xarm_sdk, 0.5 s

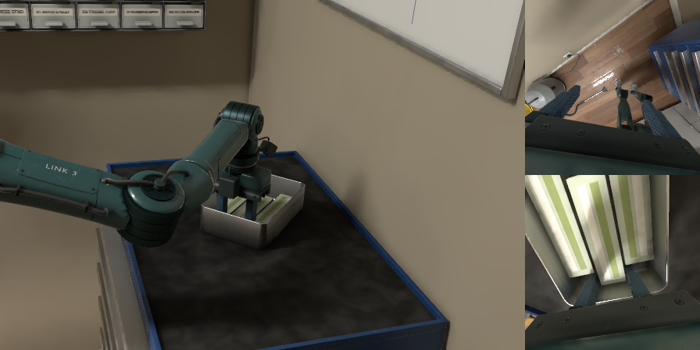R 510 -459 989, 0 0 -100, 2 -100 0, 45. L 399 318 1194, 0 0 -100, 0 -100 0, 110. Camera -445 -947 1608, 82 38 -43, 45 -89 7
right.set_servo_cartesian([510.3, -459.0, 989.5, -180.0, 0.0, 1.0])
right.set_gripper_position(351)
left.set_servo_cartesian([399.2, 318.5, 1194.3, 180.0, 0.0, 0.1])
left.set_gripper_position(850)

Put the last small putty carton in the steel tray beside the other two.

right.set_servo_cartesian([522.3, -458.4, 1014.9, -180.0, 0.0, 0.9])
